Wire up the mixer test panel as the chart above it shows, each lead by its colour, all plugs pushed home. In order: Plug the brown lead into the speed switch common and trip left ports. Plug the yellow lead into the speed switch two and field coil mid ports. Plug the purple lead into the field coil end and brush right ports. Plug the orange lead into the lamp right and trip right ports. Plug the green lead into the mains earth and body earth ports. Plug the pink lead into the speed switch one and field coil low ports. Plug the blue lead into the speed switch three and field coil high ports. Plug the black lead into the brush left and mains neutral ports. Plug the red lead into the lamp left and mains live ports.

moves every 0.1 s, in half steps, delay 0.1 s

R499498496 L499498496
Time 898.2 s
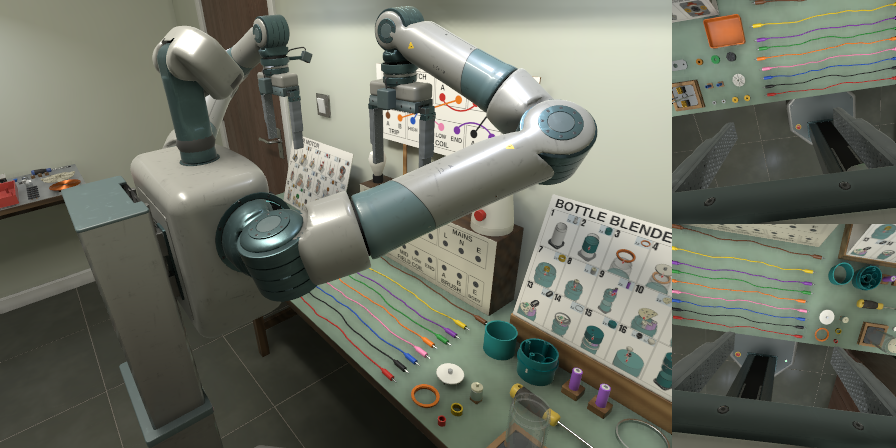C527 R529575467500600500556500417128e575546408 L463575533500600500556500417128e411541591

R499496496 L500494497
R500488497e501492501 L500486497e503490500
R499474499e501480501 L499474499e501478501
R499460499e501464501 L497460497e501464501
R497448497e501454501 L497448497e503454500
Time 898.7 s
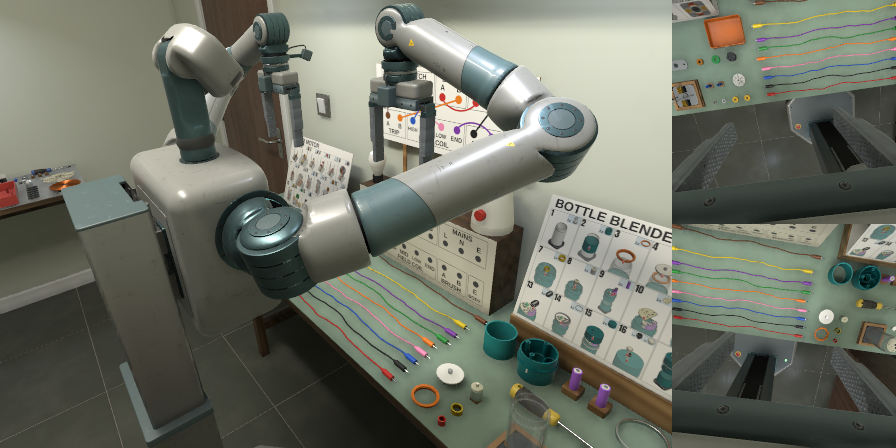C527 R529573467500600500556500417128e575545408 L463573533500600500556500417128e411540591

R497438497e499446501 L499436496e504446499
R499436496e499446501 L499436496e504446499
R499442496e499450501 L499442496e504448499
R499448496e501454501 L499450496e503454500
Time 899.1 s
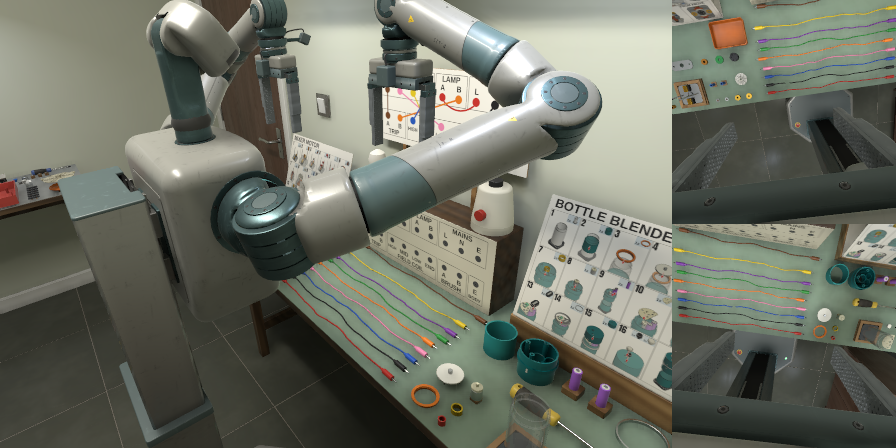C527 R528563467500600500556500417128e574535408 L463563533500600500556500417128e411530590

R499450499e501454501 L500450497e504454502
R499448499e501452501 L499448499e504452502
R499446499e501450501 L499446499e503450500
R499448496e501454501 L497448497e501450501
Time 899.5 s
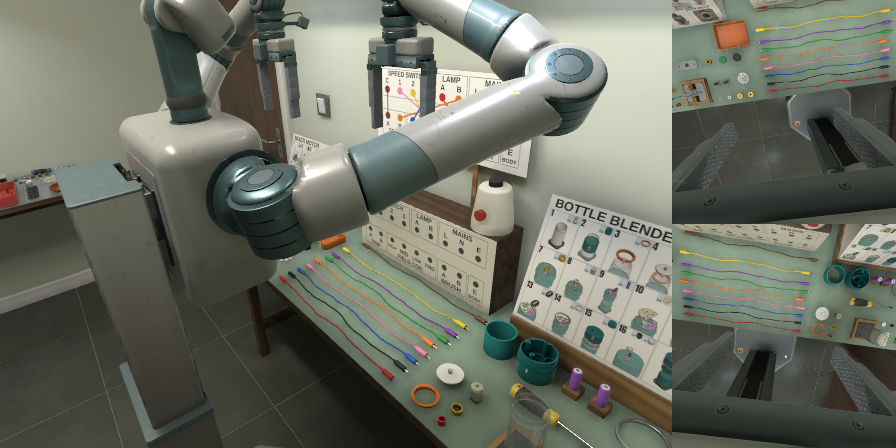C527 R529554467500600500556500417128e574526408 L463554533500600500556500417128e412522590

R499446496e501452501 L499444496e503448500
R499446496e500450500 L499444496e503448500
R497446497e500450500 L499444496e503450500
R497452497e500454500 L499452496e504456502
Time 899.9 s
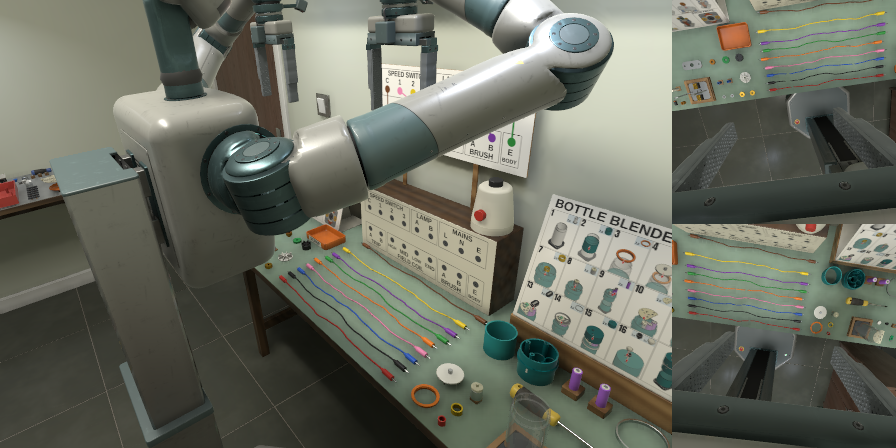C527 R529545467500600500556500417128e574517408 L463545533500600500556500417128e411512590

R497450497e501456501 L499452496e504456502
R500450497e501456501 L499452499e504454502
R500448497e501454501 L499448499e501450501
R499448496e503452500 L497448497e501450501
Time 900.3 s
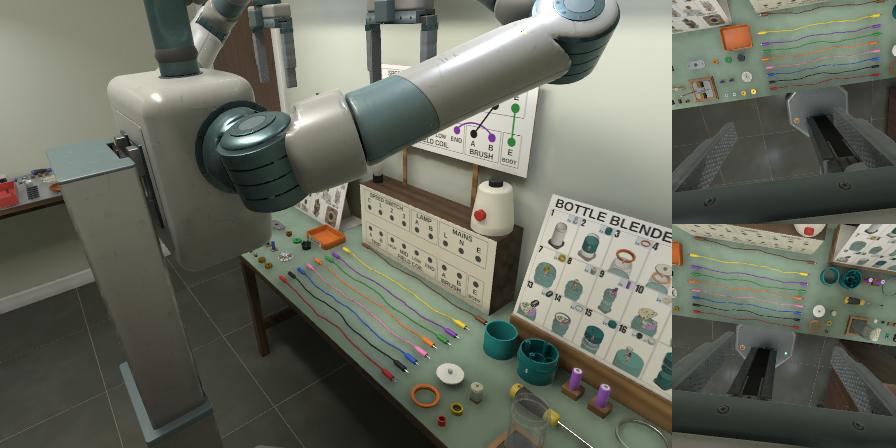C527 R528536467500600500556500417128e574509408 L463536533500600500556500417128e412504590

R499454496e503454500 L499452496e501452501
R499464496e503464500 L499464496e503462503
R499480496 L499478496
hold
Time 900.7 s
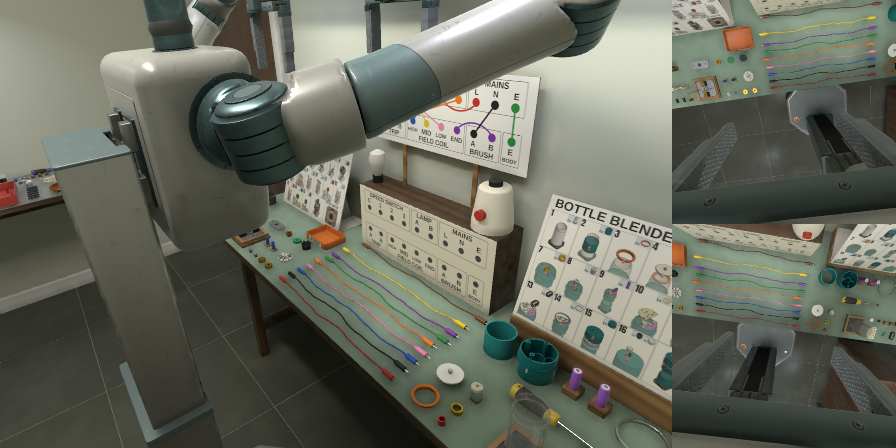C527 R529528467500600500556500417128e575500408 L463528533500600500556500417128e411495591

hold
R499496499
hold
hold
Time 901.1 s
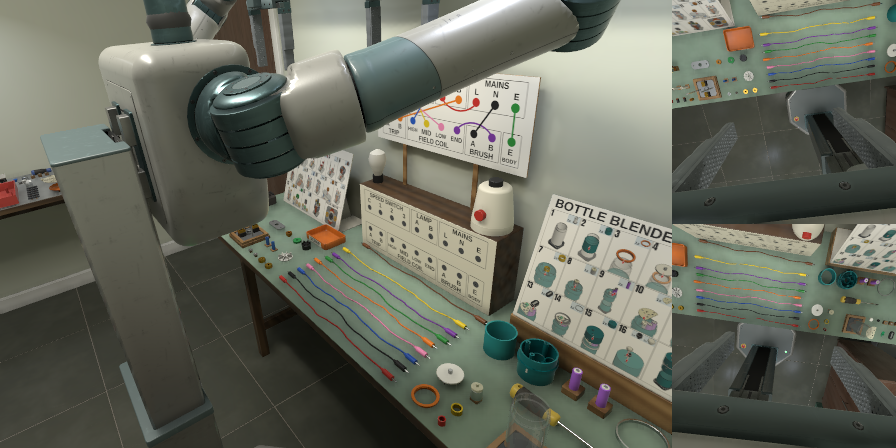C527 R529528467500600500556500417128e575499408 L463527533500600500556500417128e411494591

R499498496500500500460 L499498496501500499460
R502506496500504497460e502498490 L503508497504496499460
R507516493502508496460e502492482 L510522499507492496460e499494496
R514532492500514492460e501488469 L523546501511486495460e501492499
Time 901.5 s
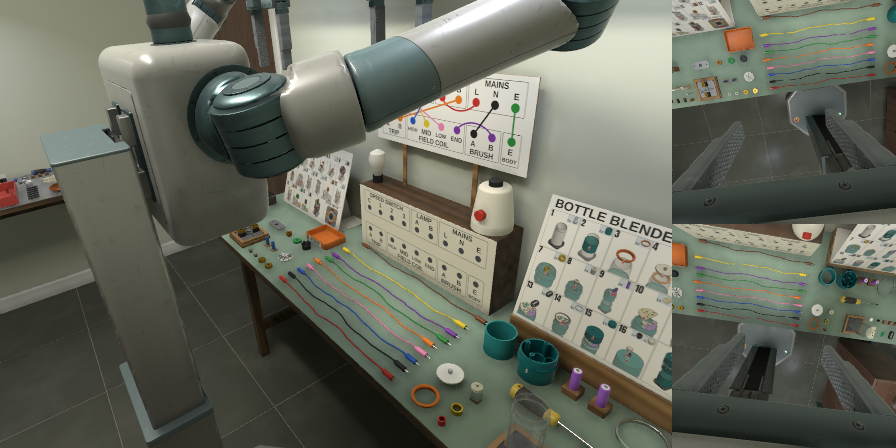C527 R529528467500600500556500417088e575499408 L463528533500600500557500418092e411494591

R523548489502520490460e501488458 L535570502514484492460e514502500
R530566488502524487480e502484449 L547594503516480491467e535520502
R536578486502524487500e500484445 L554610504516480491500e551534504
R540582487502524487500e497480448 L558618506517478489500
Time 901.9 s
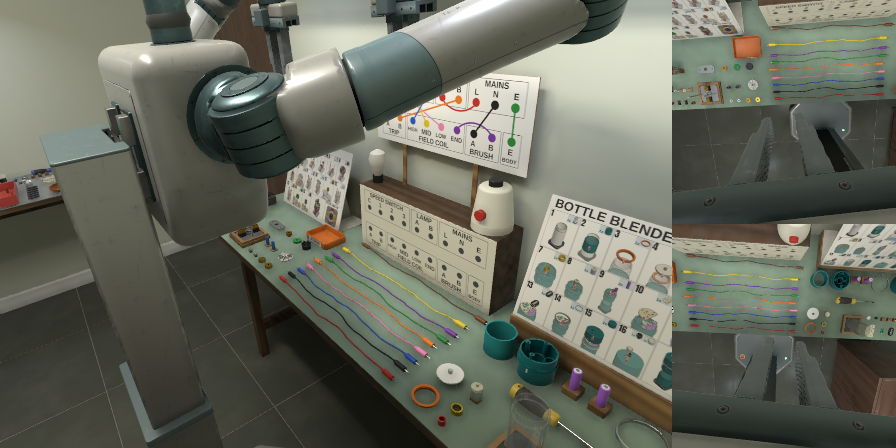C527 R532536466506600500547497412028e575496401 L468539534503600508564504423021e413494590

R541584486500524489500e501494458 L558620506519480491500
R540582487502522487500e507514472 L559620505517480489500
R539584486502522487500e512534483 L558622506517480489500
R537584487502522487500e514546489 L558622506517478489500
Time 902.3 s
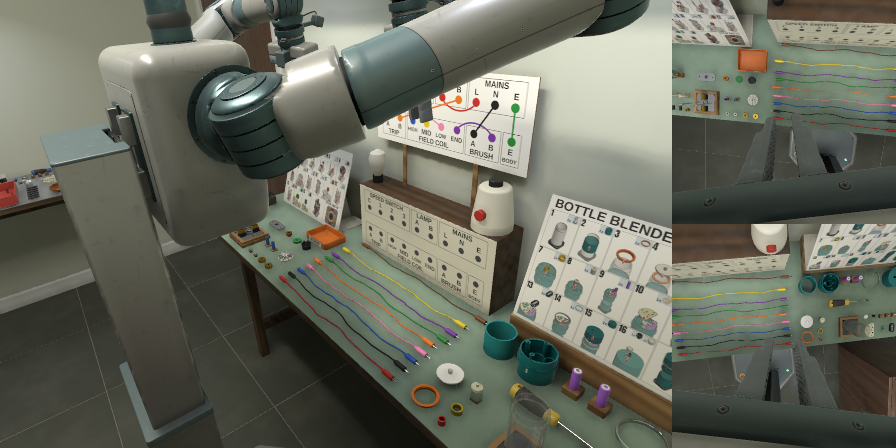C527 R539551464513599499533494406028e575494394 L479560536506598520574509433021e425501591

R537584487502524487500e514548492 L558622506517478489500
R537584487502524487500e513548493 L558620506517478489500
R537584487502524487500 L558622506517480489500e587558476
R537584487502524487500 L558622506519480491500e589556469
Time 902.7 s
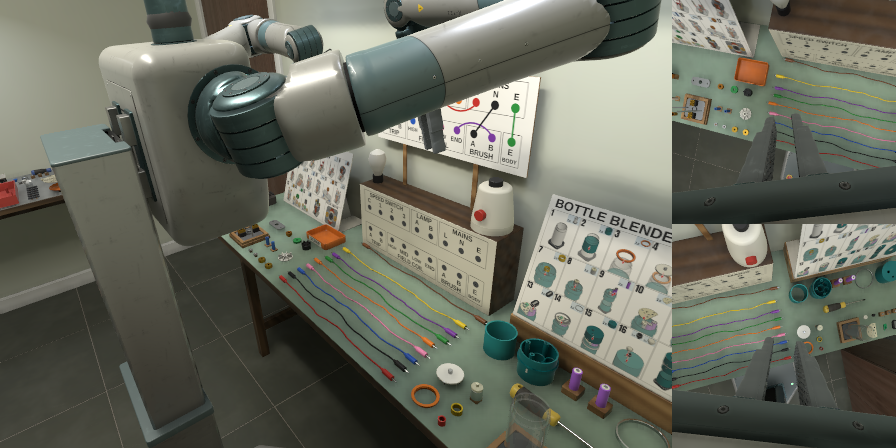C527 R547566463520598497519493402028e577502392 L489582537508595530582511444021e441513589

R537584487502524487500 L559622507520480489500e586564469
R539584486502524487500 L558622506519478488500e579584467
R539582488502522487500e507536499 L558620509519480488500e572590463
R539584488500522486500e507556504 L558622509517480489500e566592460
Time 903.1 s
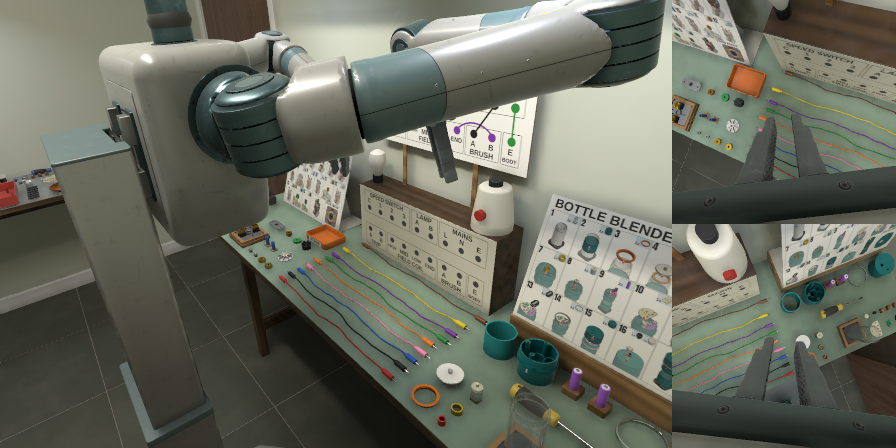C527 R554581461527596494504493400028e579511392 L500603539509590542589512456021e456524584

R537584490500524486500 L558622509517480489500e562592455
R536584488499524487500 L558622509517478489500e560594449
R539584488502524487500 L558622509517478489500e556598442
R539584488502522487500 L558622509519480491500e553598437
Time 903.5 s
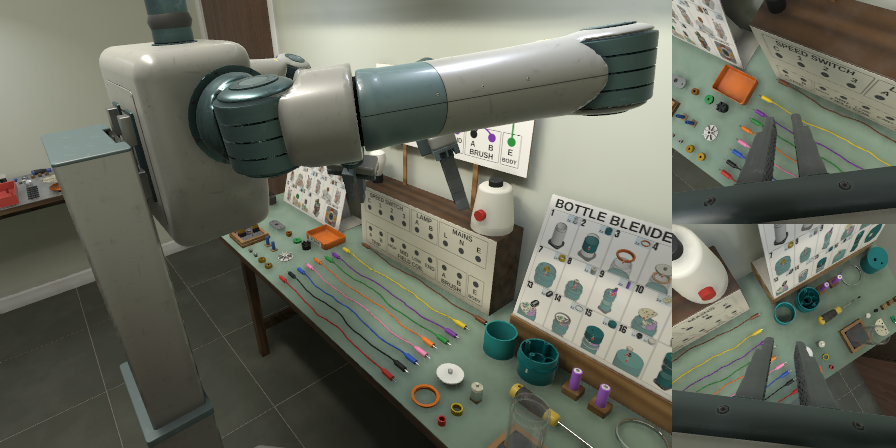C527 R561596459533594490489493401028e580520393 L510625540507585552595511469021e468540576

R537584487502522487500 L556622510519480491500e547596434
R536584488502522487500 L553624513519480488500e542594431
R537584490502524487500 L552624517519480488500e529604429
R537582490500524486500 L547622521517480489500e522604427
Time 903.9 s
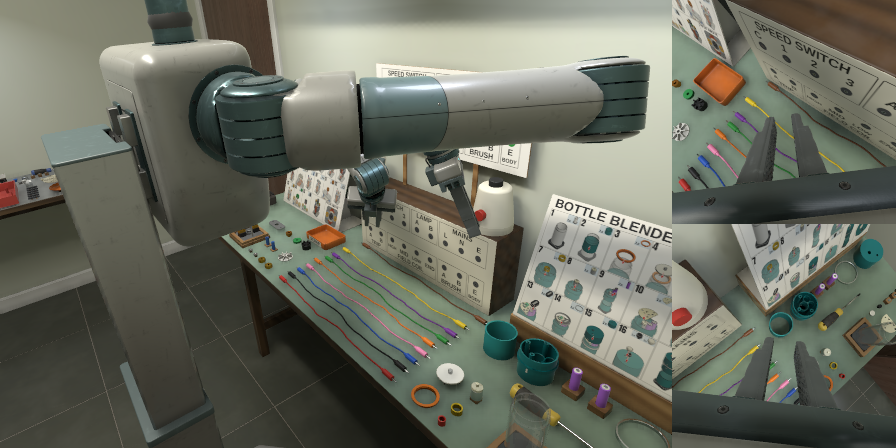C527 R568611457538592486475495403028e580530393 L520646542504578562598509483021e476556565

R536578491500524486500 L542618524517480489500e518600423
R530568491500522486500 L535604522517480489500e518584423
R524558494502520487500 L526588519517482489500e516572424
R516540493502516490500 L518560513512486492500
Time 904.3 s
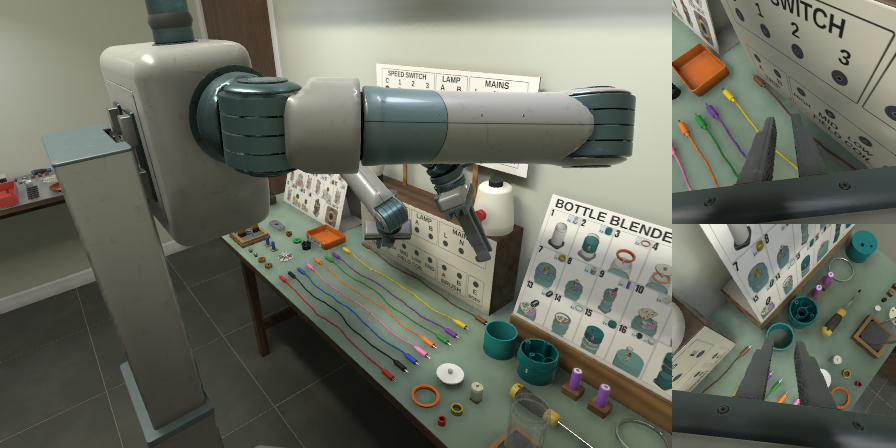C527 R575625455542588480461498408028e580539396 L528667546500571570600504496021e480573551

R510524496502512493500 L511538509507490493500
R503512497 L504518507
L500508503
hold
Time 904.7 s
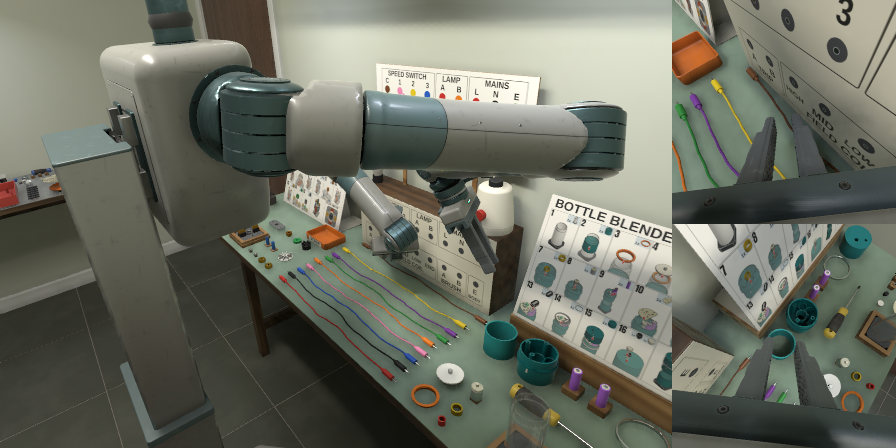C527 R578632454544587477453500412028e579543397 L531676547497567574600501504021e482581543

hold
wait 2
R496496501
R496494501 L496496501
R494494503
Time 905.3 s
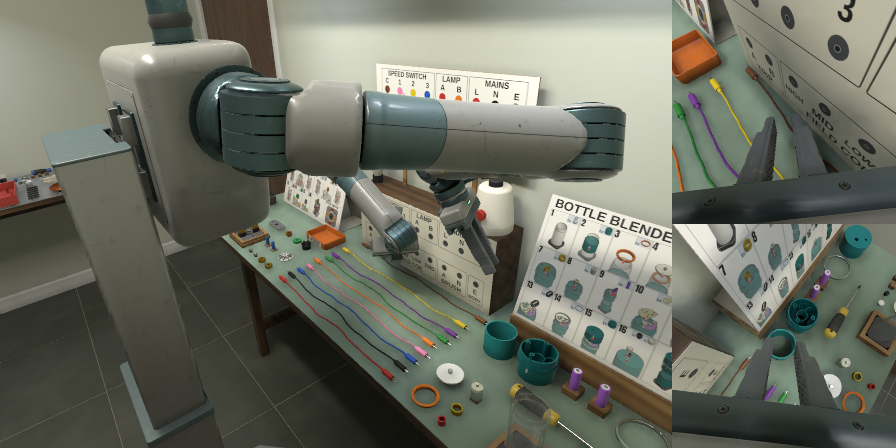C527 R578632454544587477453500412028e579544397 L531677548497567574600500504021e482581543

hold
hold
hold
hold
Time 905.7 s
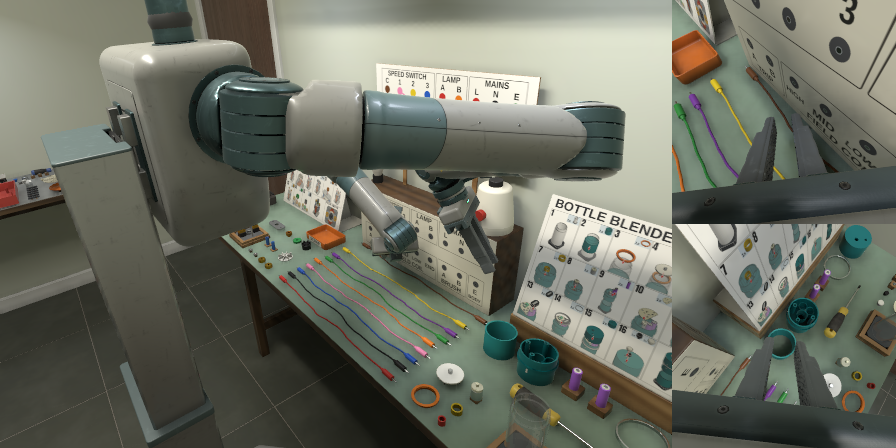C527 R577631455544587477453500412028e579543397 L531676548497567574600500504021e482581543

L505514509
L512528519
L512540519
L508538512
L503532503
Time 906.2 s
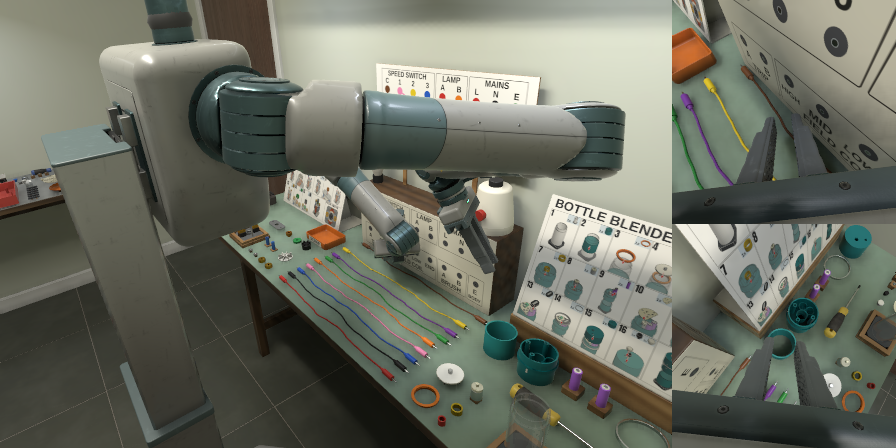C527 R577631455544587477453500412028e579543397 L533680550497567574600500504021e482583541

L501520501
L499512501
L497506500
hold
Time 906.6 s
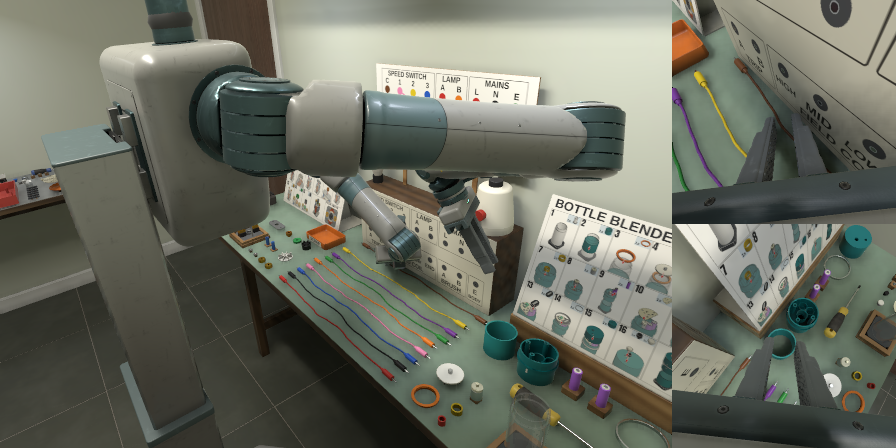C527 R577631455544587477453500412028e579543397 L534685551497567574600500504021e481586538

R497498500
hold
hold
L499498501500500500479
hold
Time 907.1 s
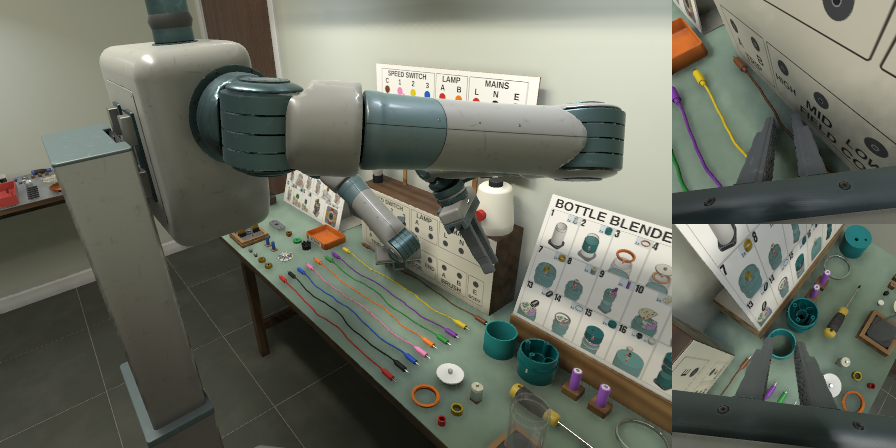C527 R577631454544587477453500412028e579543397 L534686551497567574600500504021e481586538

hold
L497498500
L493496498
R497500503 L489490497e506492503
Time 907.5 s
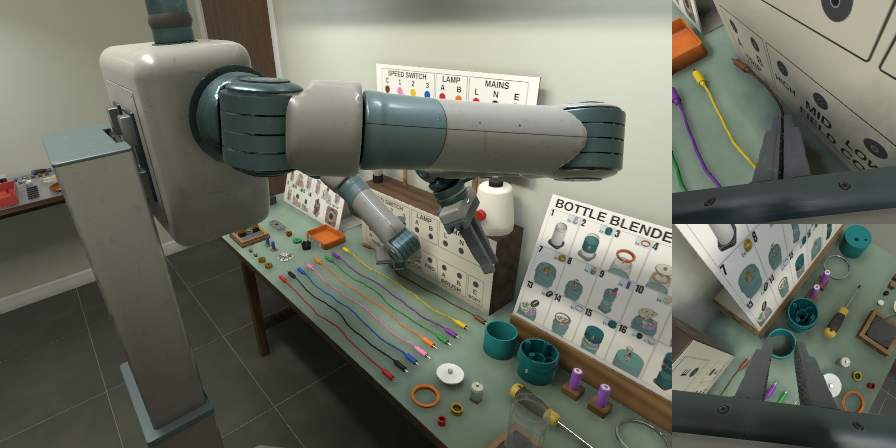C527 R577631454544587477453500412028e579543397 L534686551497567574600500504002e481586538

R497506506500502500500 L482482492500498500500
R497512511 L469472488497496500500
R497520517500504500500 L453470479494492500500
R496526523 L437470468493488498500
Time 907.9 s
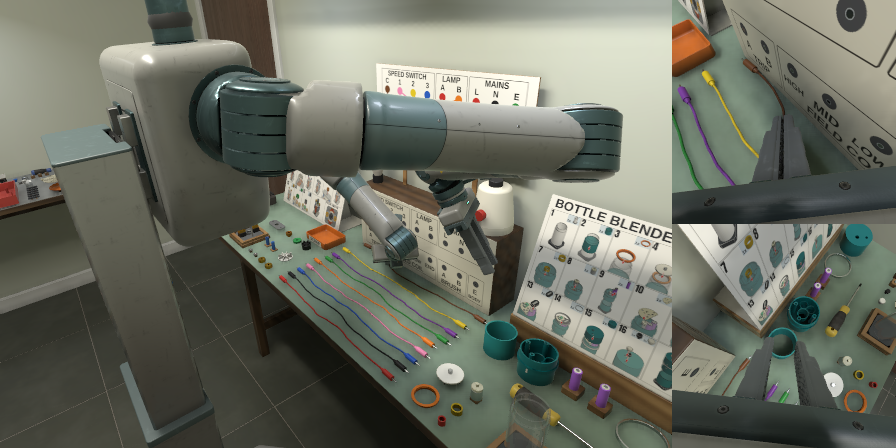C527 R577633456544587476452500412028e579544398 L531683549496568574600500505002e481584540

R498534530500504500500 L422478464490484498500e475496537
R498540535500504500500 L412486462490484498500e471502536
R497546538 L405496469489484500500e464508537
R496550542500504500500 L403504476489484500500e456514535
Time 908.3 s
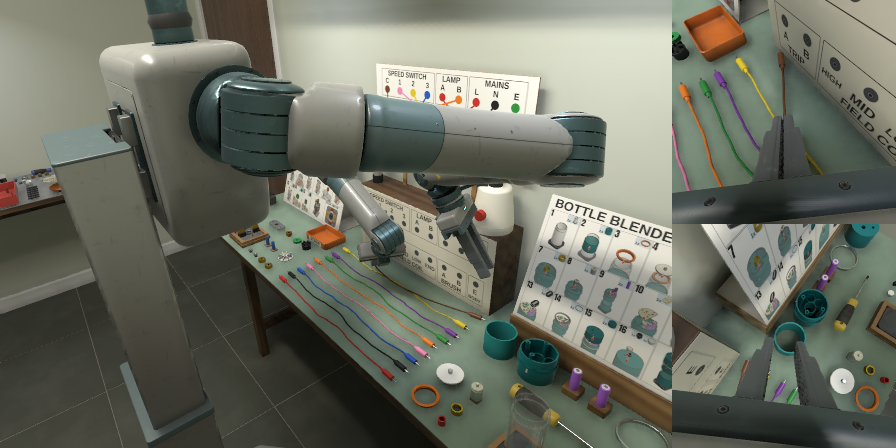C527 R577639461543587475450500413028e578548404 L518679543492572569599499513002e476583548

R497548541 L410510483489484500500e455514534
R498542535501504499500 L422512491489482500500
R498532527 L439510494489484500500
R498520518501502499500 L458506496492488500500
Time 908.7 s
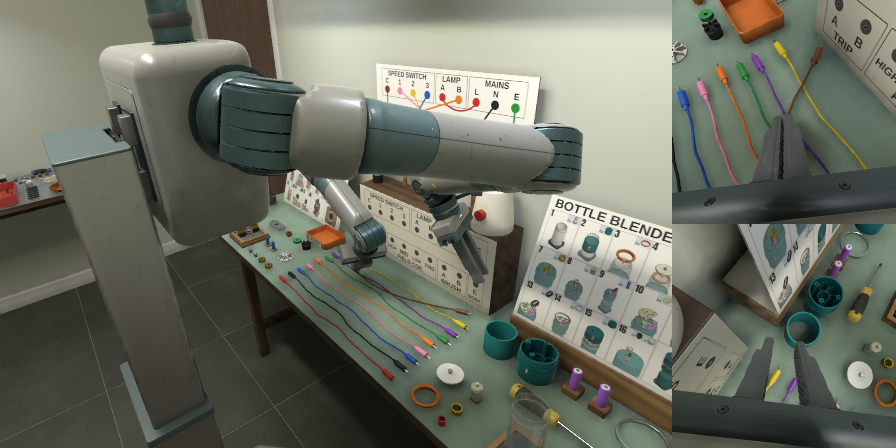C527 R577648468543587474448500415028e575554412 L503681540486576563597500523002e469585554

R497512511 L475502496494492500500
hold
hold
hold
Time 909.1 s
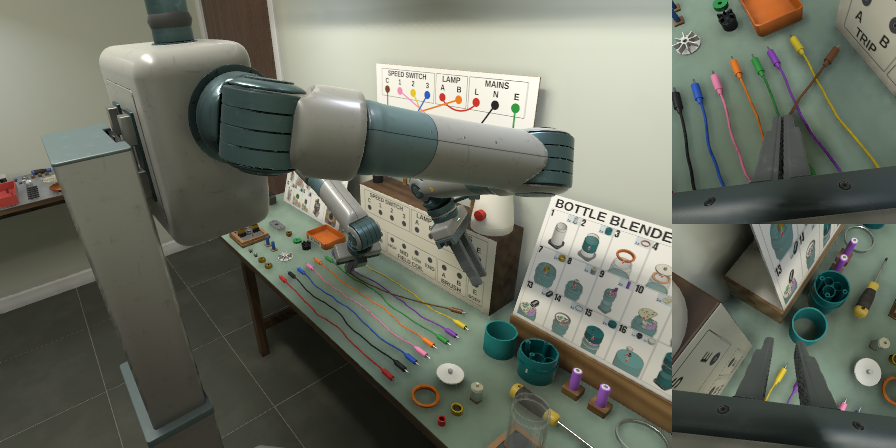C527 R577650470543586474447500415028e574556414 L499682540483579559596500527002e464586557

hold
hold
R496504504500498500505 L500490506499508499525
R491512508500496500500 L504478513497516500500
R482528519500492500500 L512460533494530500500
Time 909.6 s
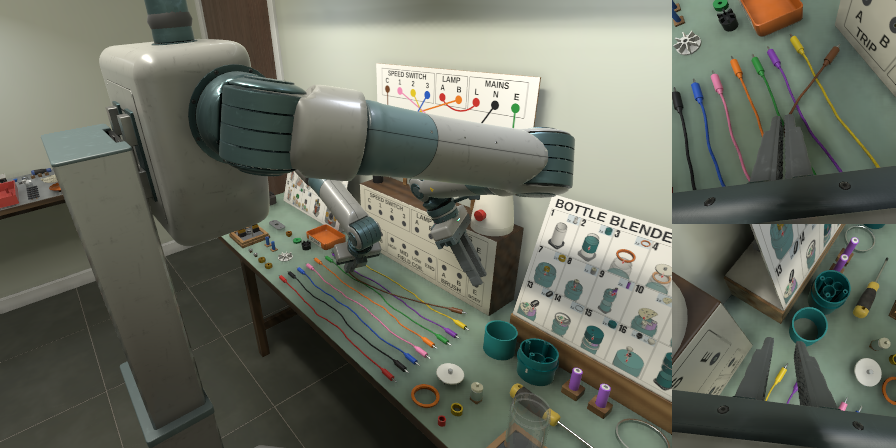C527 R577650470543587474448500415029e574556414 L499681540483579559596500526019e464586558

R476542530500490500497 L520448553492538500500e484432562
R475560540500488500500 L530452579490544501500e474418574
R477572543500488500500 L540466597490544501500e464420572
R485580542501488499500 L546490610490546501500e457430565
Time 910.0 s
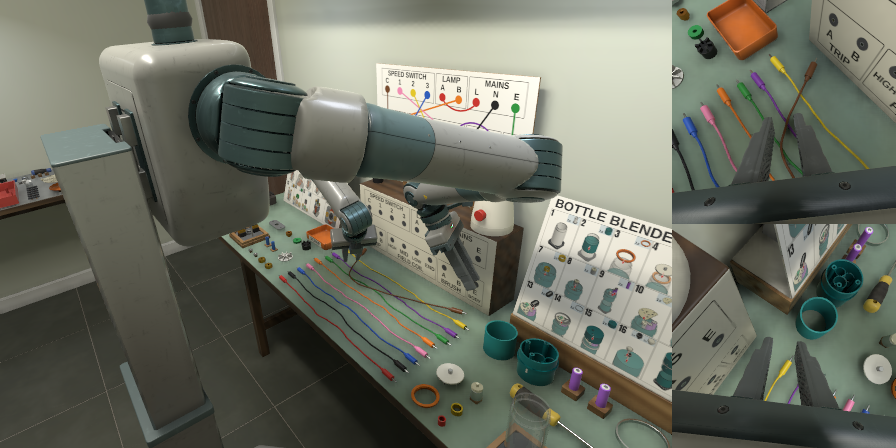C527 R574657474544587476452500412030e571561419 L502674548496581558600501506027e461576567

R492584538501488499500 L548508612490546501500
R503580530501488499500 L544524602490546501500
R511570523501488501500 L537532586492542500500
R512552513501490501500 L525532559493534498500
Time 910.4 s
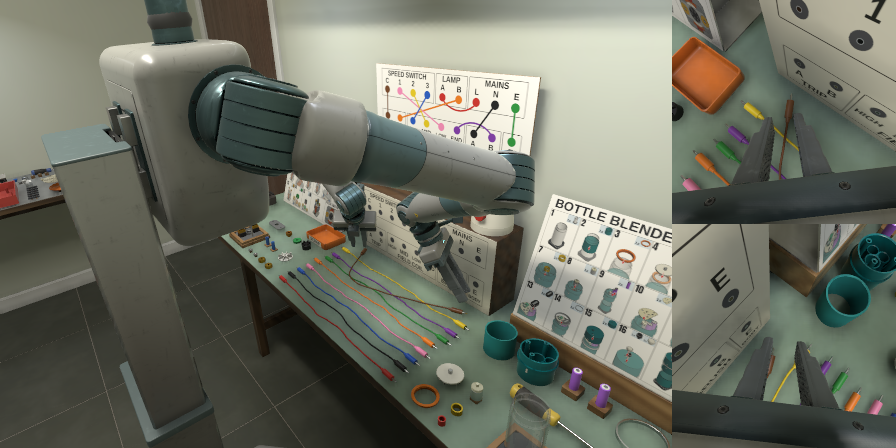C527 R573672481546586479458500409030e565570426 L510675567510585552598502478027e454566577

R511534506 L514526536496522498500
R506518503501496499500 L507514513496512498500
hold
hold
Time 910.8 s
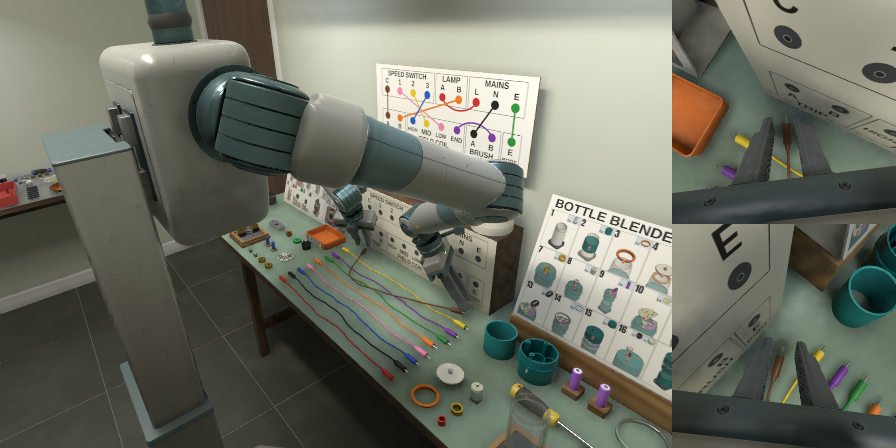C527 R575680483546587481462500407030e562574428 L514680576518586547593501463027e449565580

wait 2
L499498499
R500498497 L500498497e510498496
R500498494
L502498496
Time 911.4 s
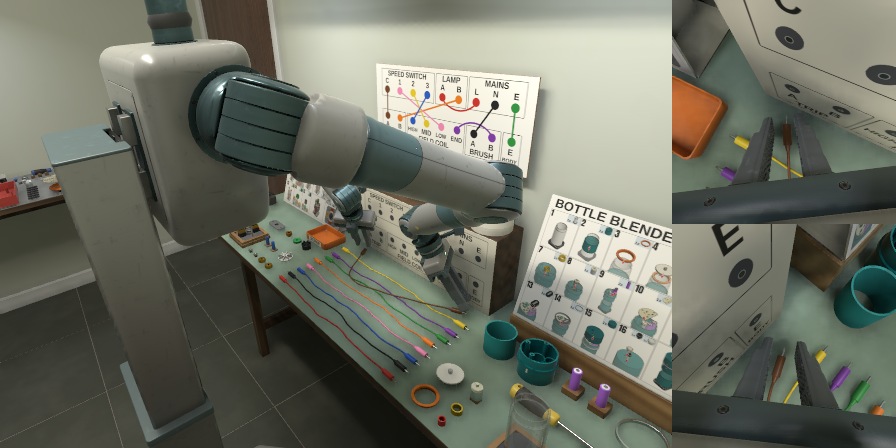C527 R575680484547586481463500407030e562574428 L514680576519587546593500462027e448565580

hold
hold
hold
R496498501 L497502497
R490500504 L497506497500502500500
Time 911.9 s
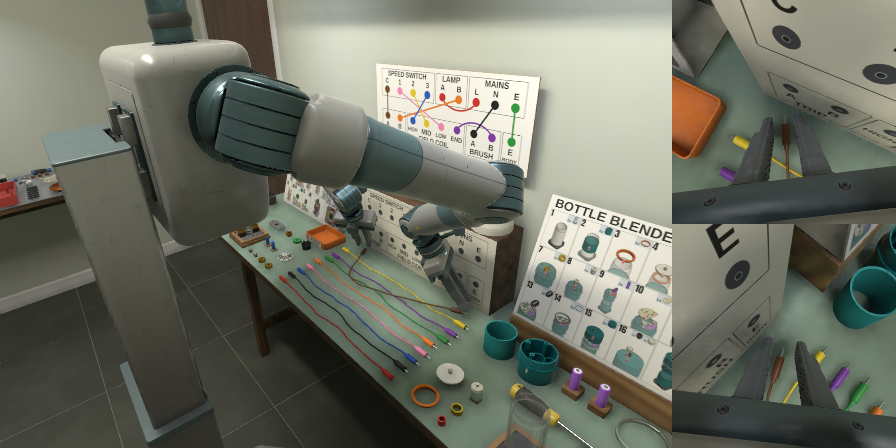C527 R575680483547586481463500407030e562574428 L514680575519587546593500462027e449565580

R484506507500502500500 L497512494500506500500
R483512505 L497516494500508500500
R486520505 L495520491500508500500
R487524504 L496520490500506500500
